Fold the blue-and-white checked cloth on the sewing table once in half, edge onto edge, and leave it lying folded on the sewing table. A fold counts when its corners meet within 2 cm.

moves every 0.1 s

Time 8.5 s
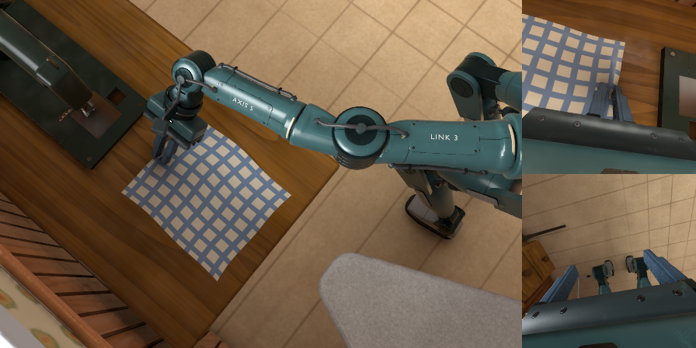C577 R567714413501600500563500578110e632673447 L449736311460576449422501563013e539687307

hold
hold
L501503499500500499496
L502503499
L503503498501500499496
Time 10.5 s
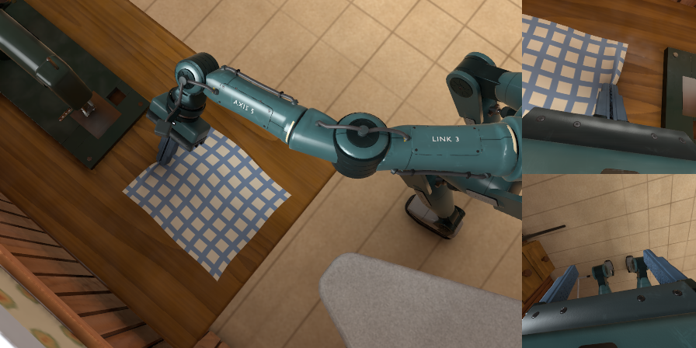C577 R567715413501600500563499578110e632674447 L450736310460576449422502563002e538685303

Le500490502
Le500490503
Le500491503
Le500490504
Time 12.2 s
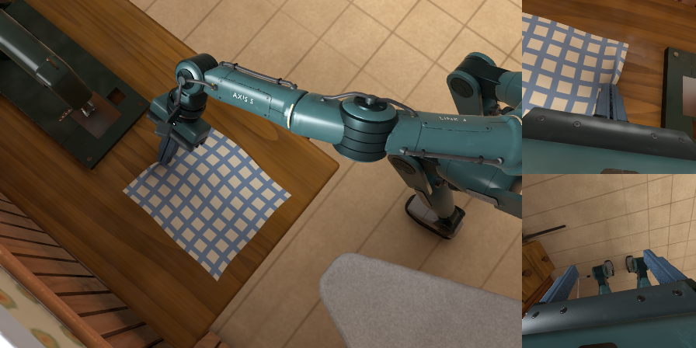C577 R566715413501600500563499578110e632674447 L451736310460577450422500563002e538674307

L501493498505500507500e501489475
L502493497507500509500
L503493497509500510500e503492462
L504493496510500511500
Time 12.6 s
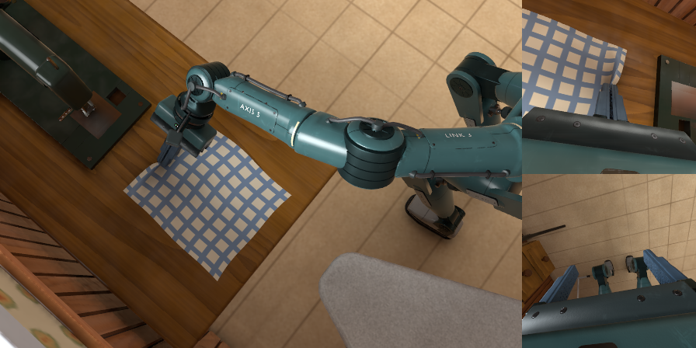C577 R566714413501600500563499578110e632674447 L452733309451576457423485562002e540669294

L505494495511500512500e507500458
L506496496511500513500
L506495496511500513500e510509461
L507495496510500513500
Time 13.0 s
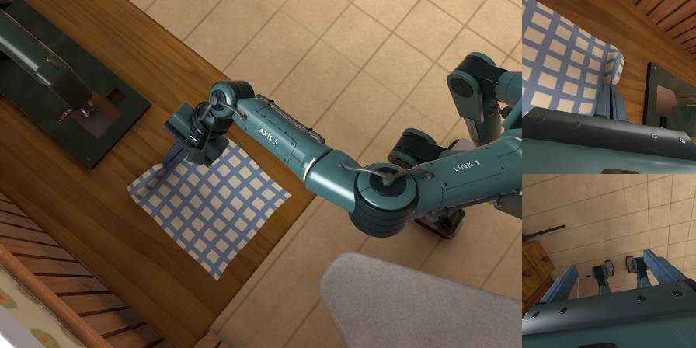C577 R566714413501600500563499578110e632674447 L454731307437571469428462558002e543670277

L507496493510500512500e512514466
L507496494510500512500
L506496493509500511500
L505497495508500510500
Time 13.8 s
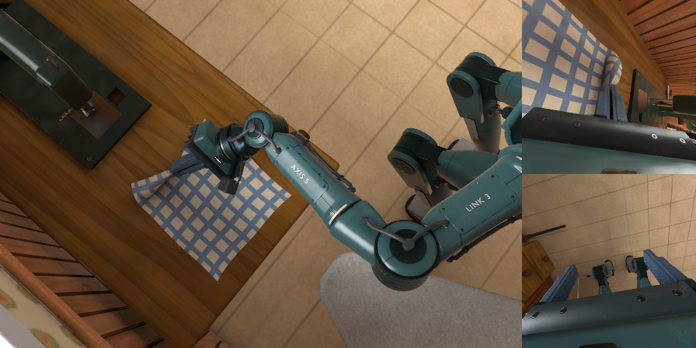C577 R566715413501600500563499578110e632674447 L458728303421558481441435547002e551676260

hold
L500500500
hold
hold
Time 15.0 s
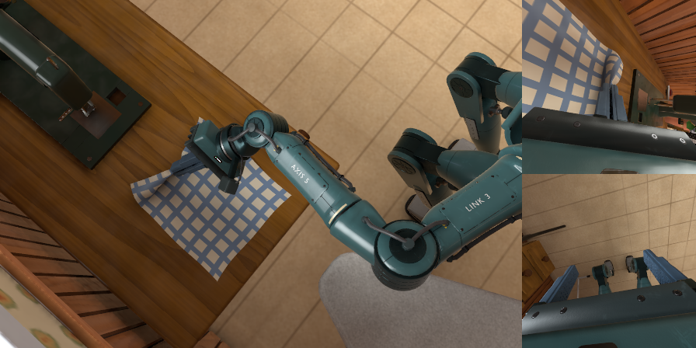C577 R566714413501600500563499578110e632674447 L458728303421558481441435547002e551676260

R500493500e500492500 Le499494501
R500490500 Le499490502
R500488500e500486500 Le498488503
R500487500e500485500 Le498488503
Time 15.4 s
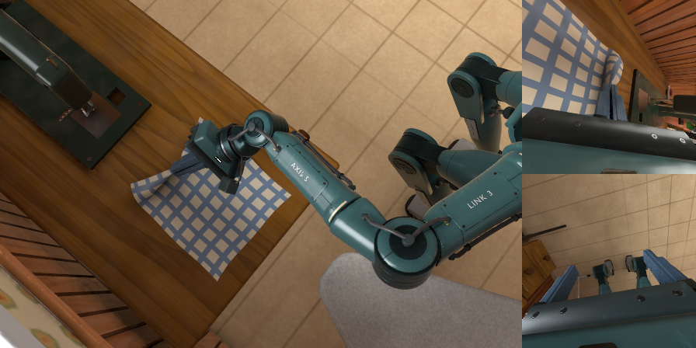C577 R566711413501600500563499578110e632670447 L458728304421558481441434547002e551673261

R500483500e500482500 Le497486504
R500482500e500482500 Le497485505
R500481500e500481500 L500501500e497484506
R500479500e500480500 Le497485506
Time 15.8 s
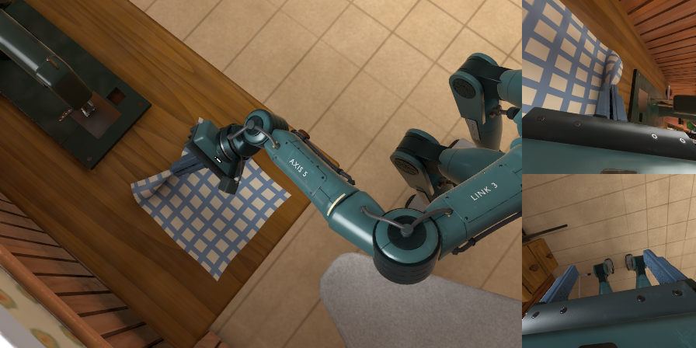C577 R566703413501600500563500578110e632662447 L458729303421558481441435547002e549667263

R500478500e500479500 Le496485506
R500478500e500478500 Le496483507
R500479500e500478500 Le496483508
R500479500e500479500 Le496485508
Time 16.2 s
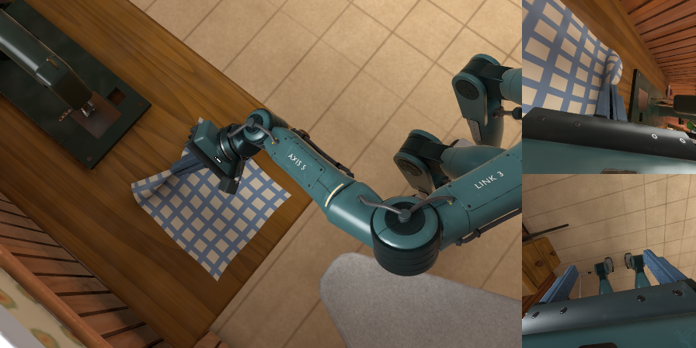C577 R566694413501600500563499578110e632653447 L458729303421558481441435547002e548660266

R500479500e500479500 Le496485508
R500480500e500480500 Le496486508
R500482500e500481500 Le497487508
R500484500e500483500 Le497488507
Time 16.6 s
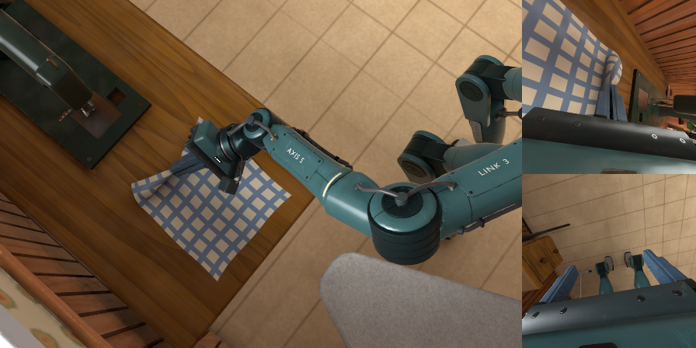C577 R566685413501600500563499578110e632645447 L458729303421558481441435548002e546654270

R500487500e500486500 L500499500e498491506
R500489500e500489500 Le498493505
R500491500e500491500 Le499494504
R500495500
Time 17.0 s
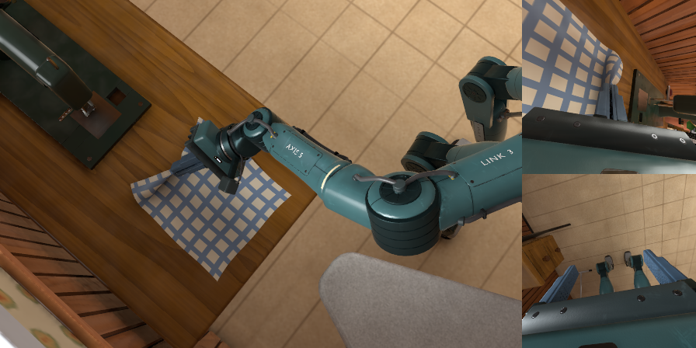C577 R566680413501600500563499578110e632639447 L458729303421558481441435547002e545651272

R500497500
hold
hold
hold
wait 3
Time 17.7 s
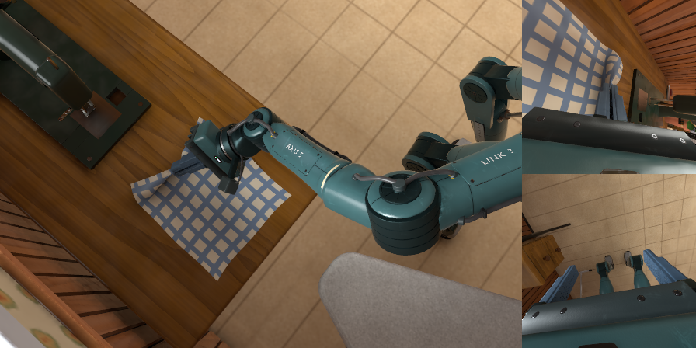C577 R566680413501600500563499578110e632639447 L458729303421558481441435547002e545651272

L502499498501500502500
L504499496503500503500
L507500494504500505500
L508500493504500505500
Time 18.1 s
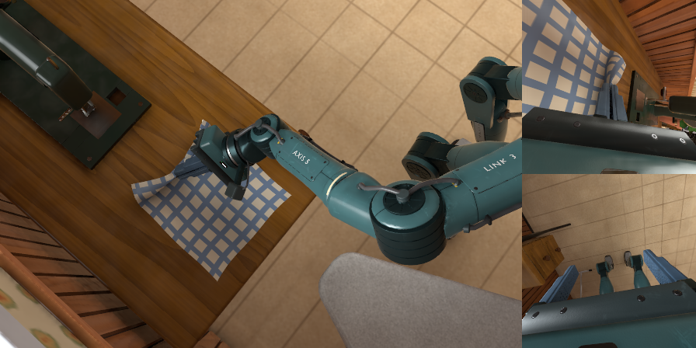C577 R566680413501600500563499578110e632639447 L460728302418554484445430545002e546651269

L510500492504500505500
L511499491503500504500
L511499490502500503500
L510499490
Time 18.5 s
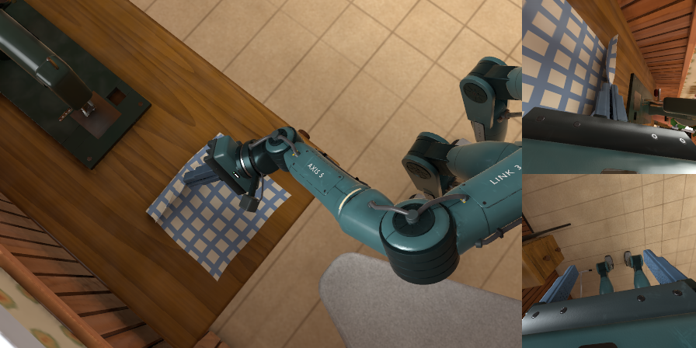C577 R566680413501600500563499578110e632639447 L465728298415551486448425542002e550651263

L509500491
L509500492
L507500494
L505500496
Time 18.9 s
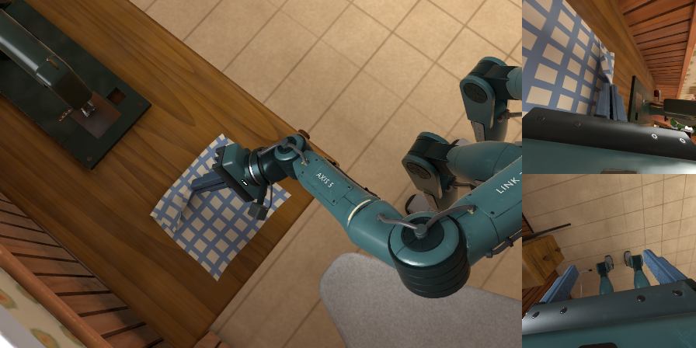C577 R566680413501600500563499578110e632639447 L468728295415551486448425542002e552651259

L503500498
hold
hold
hold
L502500498
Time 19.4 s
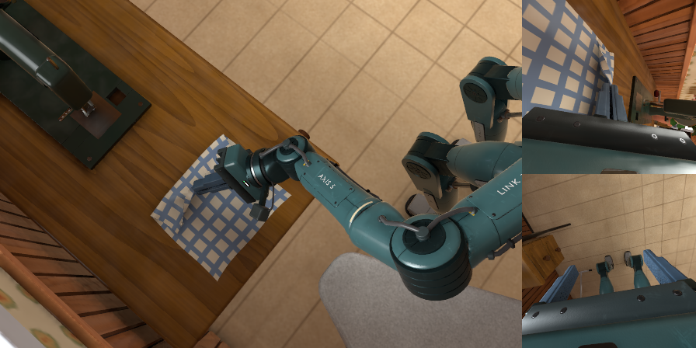C577 R566680413501600500563499578110e632639447 L469728295415551486448425542002e553651259

L505499495
L509498492
L512498491
L513499489499500499500
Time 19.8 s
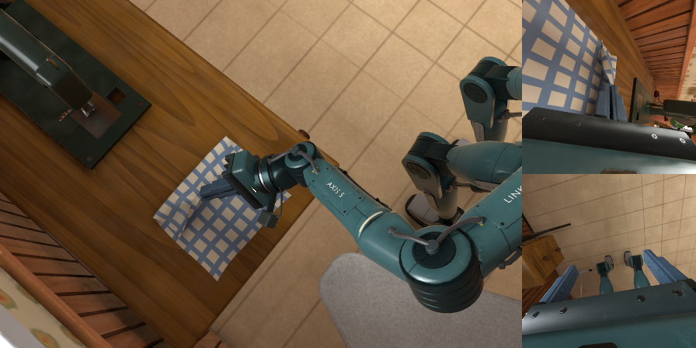C577 R566680413501600500563499578110e632639447 L473727291415551486448426542002e555650255

L514501488499500498500
L514502487499500498500
L515501487498500498500
L514501488498500498500
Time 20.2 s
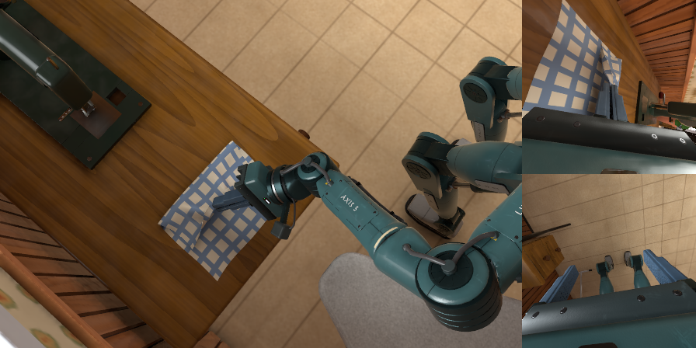C577 R566680413501600500563499578110e632639447 L479728286417553484446428544002e560650250

L512502489498500497500
L512502488497500496500
L512502489497500496500
L511503490497500497500
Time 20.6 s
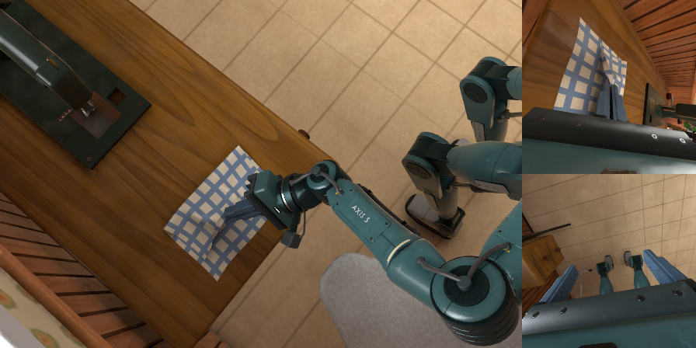C577 R566679413501600500563499578110e632639447 L485729281420557482442433547002e564649246

L509504492497500497500
L507504494497500497500
L505503496498500497500
hold
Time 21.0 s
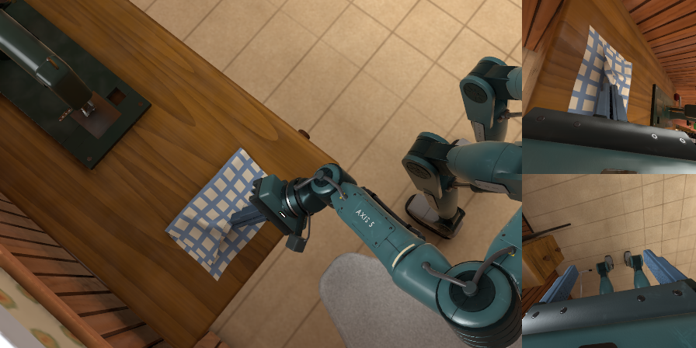C577 R566679413501600500563499578110e632639447 L487730279422560480440437549002e565649244

hold
L500500499
hold
hold
hold
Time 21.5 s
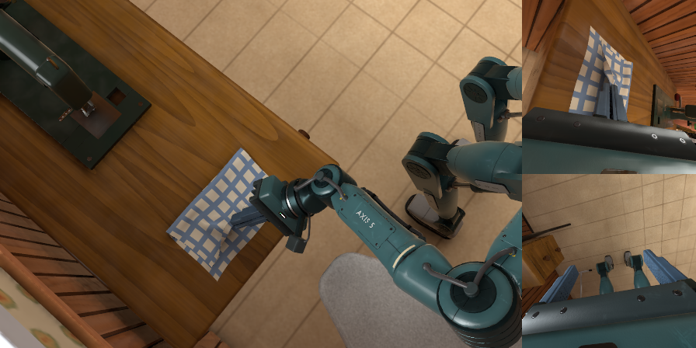C577 R566679413501600500563499578110e632639447 L487730279422560480439437549002e566649244

L502501499
L503501497499500499500
L505503495498500497500
L505504494497500496500
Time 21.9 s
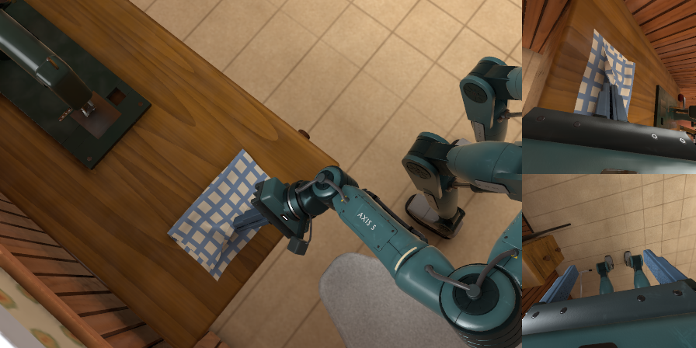C577 R566679413501600500563499578110e632639447 L489731277424561479438440550002e566648244

L505505494497500496500
L504505495497500497500
L503505496497500497500
L502505497
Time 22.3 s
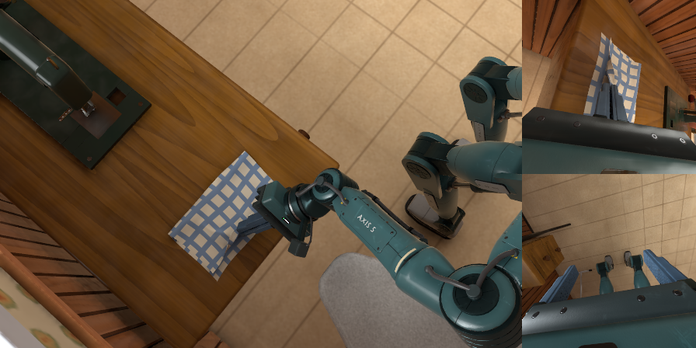C577 R566679413501600500563499578110e632639447 L491733275427564477435445553002e566648244

L501503498499500499500
hold
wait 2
L501500499
L502499498500500500514
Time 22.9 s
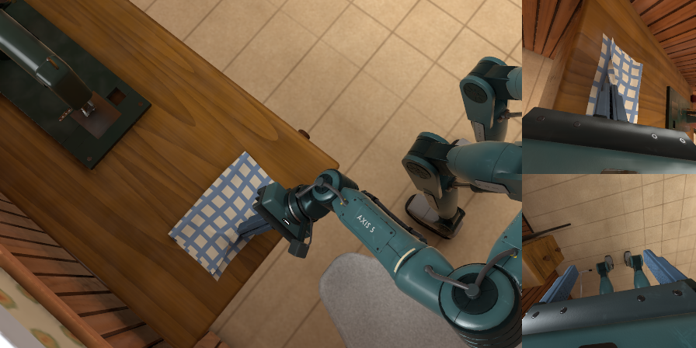C577 R566680413501600500563499578110e632639447 L491734275427564476435445553002e566649244

L501499499500500500507
L499498502500500500515
L497498504
L497497504500500500515
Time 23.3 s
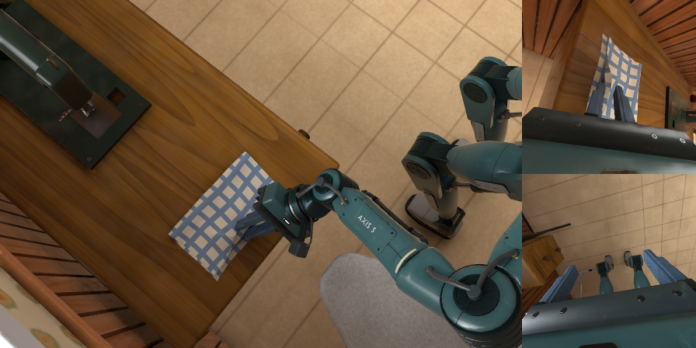C577 R566679413501600500563499578110e632639447 L491733275427564476435445553019e566648244

L496496504
L496496504500500500509
L496497503
L497498501
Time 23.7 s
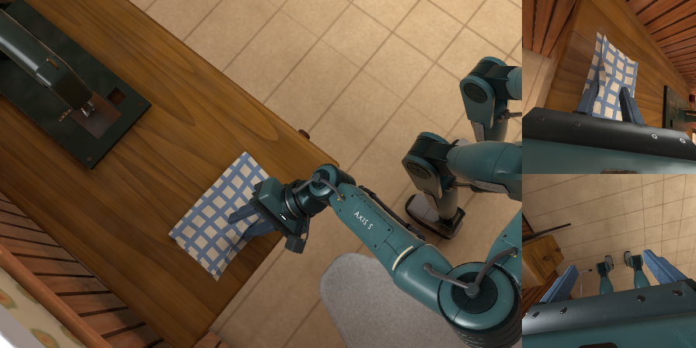C577 R566680413501600500563499578110e632639447 L489732277427564476435446553036e566649244

hold
L500499500
hold
hold
hold
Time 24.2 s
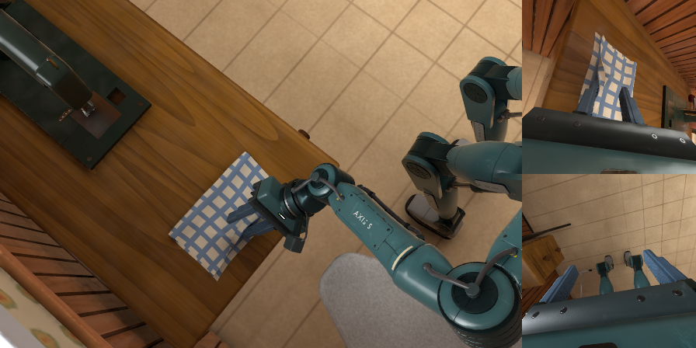C577 R566679413501600500563499578110e632639447 L489731277427564476435445553036e566648244

L501500500499500498504
L501500499497500497510
L502499498496500496500
L503499497496500495507
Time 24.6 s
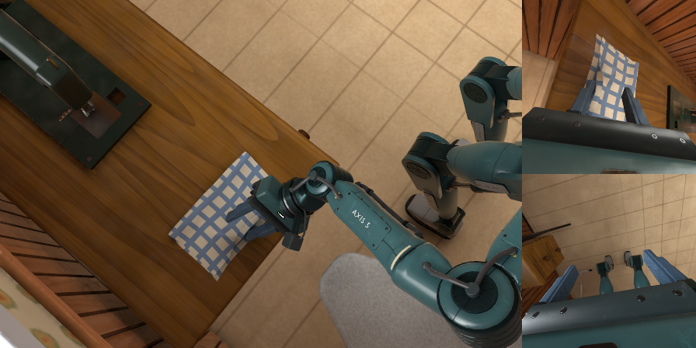C577 R566680413501600500563499578110e632639447 L489731276430567474432451555051e566648244

L504498497495500494500
L504497498494500493507
L504496499494500493500
L503496499495500493500
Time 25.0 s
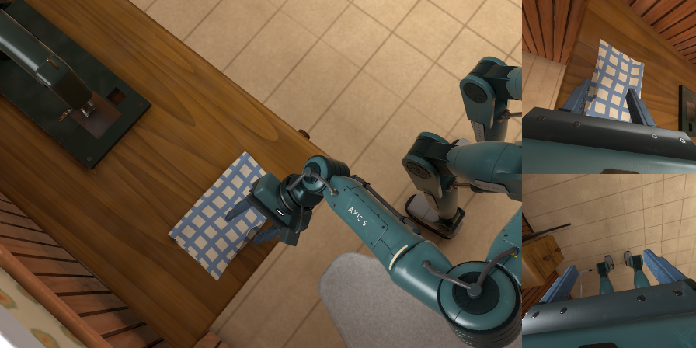C577 R566680413501600500563499578110e632639447 L491730275437571468428462558060e565648245

L502497500496500495500
hold
hold
hold
L500498500
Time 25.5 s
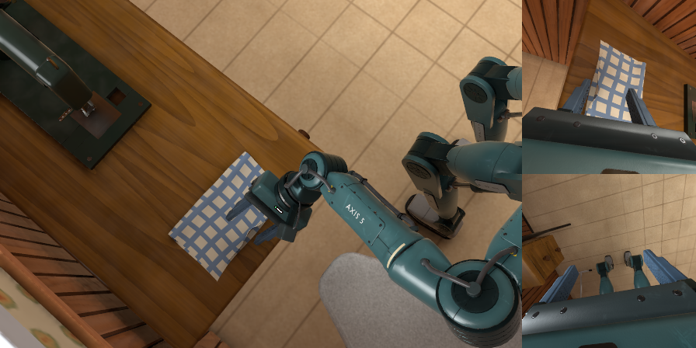C577 R566679413501600500563499578110e632639447 L492729275439572466427466559060e565648245

L500496501
L502491502501500498500
L504487504501500497500
L505482508500501496500
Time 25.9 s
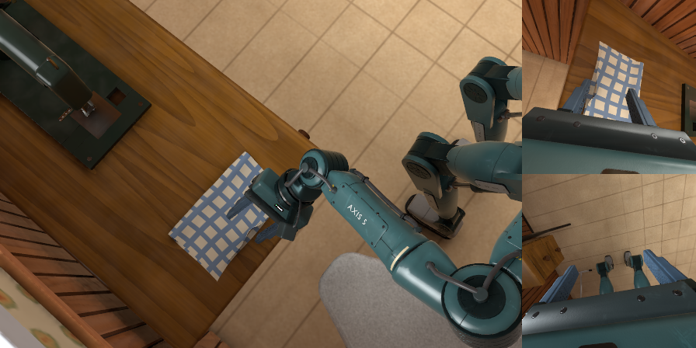C577 R566679413501600500563499578110e632639447 L492726276441574467426467559060e566648244

L505479511500501495508
L507479514500501495500
L508480515501501495515
L511481517501501495500
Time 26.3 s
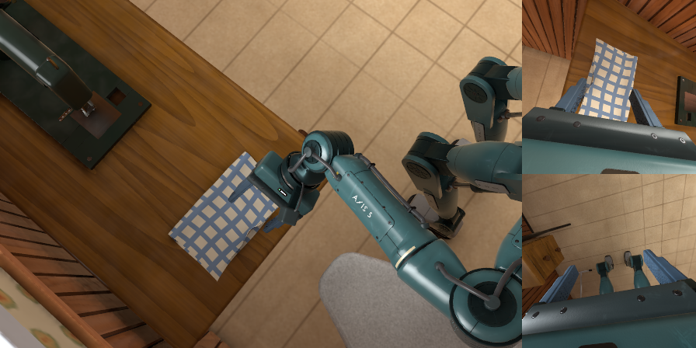C577 R566679413501600500563499578110e632639447 L495717282446578468425472560076e567647243

L513482518500501495508
L513484521500501495500
L513485523500501495508
L514486524500501494500
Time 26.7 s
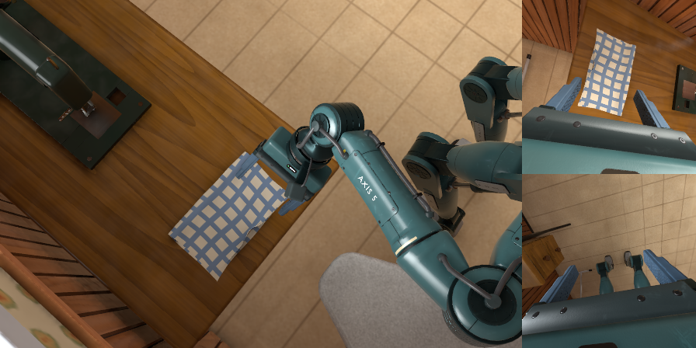C577 R566680413501600500563499578110e632639447 L501710291451582470424478561092e565647245

L516487525500501494508
L518488526501500495500
L519490526501500495510
L517493524500501496500
